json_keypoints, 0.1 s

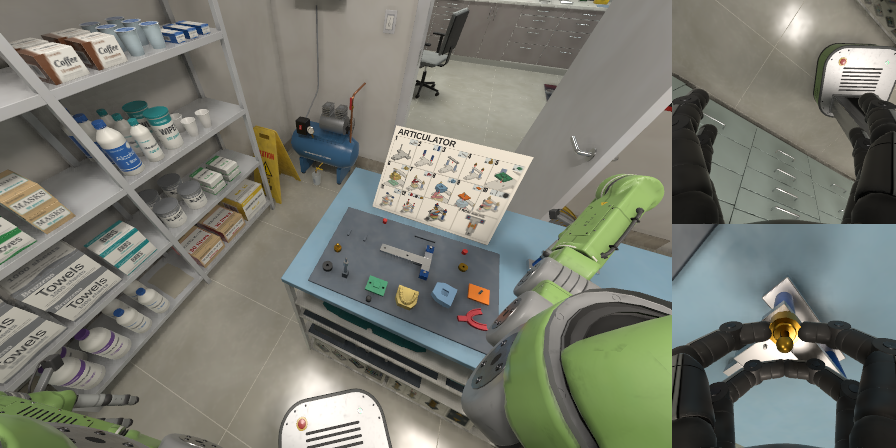R 366 -710 80, -7 -2 -100, 33 -94 0, 18, tips 19 -16 131, 18 18 130, -18 5 130, -18 -5 130. L 202 461 87, 0 0 -100, 0 -100 0, 126, tips 18 74 147, 18 -74 147, -18 -74 147, -18 74 147. Base. Head -10 50. Camera 107 -15 698, 63 -11 -77, -17 -98 0
{"right": {"points": [374.2, -707.8, 199.5, 360.1, -691.9, 79.9, 372.8, -728.2, 79.7], "thumb": [19.2, -16.0, 130.7], "index": [18.4, 18.3, 129.7], "middle": [-18.4, 4.9, 129.9], "ring": [-18.4, -5.1, 130.2]}, "left": {"points": [202.3, 461.2, 207.0, 202.1, 388.2, 87.0, 202.1, 534.3, 87.0], "thumb": [18.4, 74.0, 146.6], "index": [18.4, -74.1, 146.5], "middle": [-18.4, -74.1, 146.5], "ring": [-18.4, 74.1, 146.5]}, "base": [0.0, 0.0, 0.000], "head": [-0.174, 0.877]}

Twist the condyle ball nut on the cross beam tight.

{"right": {"points": [374.5, -708.4, 199.8, 362.7, -699.6, 80.2, 370.4, -721.7, 80.1], "thumb": [18.0, -2.0, 121.7], "index": [18.4, -1.6, 118.8], "middle": [-18.4, -15.1, 114.9], "ring": [-18.4, 14.9, 115.2]}, "left": {"points": [202.5, 461.0, 207.1, 202.3, 387.9, 87.1, 202.3, 534.0, 87.1]}}
